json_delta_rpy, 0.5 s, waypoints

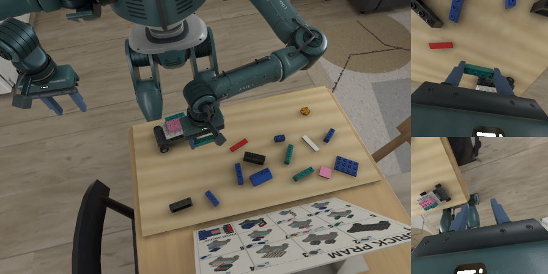R 340 -271 242, 0 0 -100, -2 -100 0, 50. L 420 54 90, 0 0 -100, 15 -99 0, 62. Base. Camera 793 21 752, -50 5 -86, 18 98 -4

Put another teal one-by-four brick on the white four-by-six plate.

{"left": {"position": {"x": -51.1, "y": -61.5, "z": 12.8}, "rotation": {"roll": 0.0, "pitch": -0.1, "yaw": 1.7}, "grip": 0.47}, "base": {"forward": 0.2, "left": 0.0, "turn_left": 0.0}}
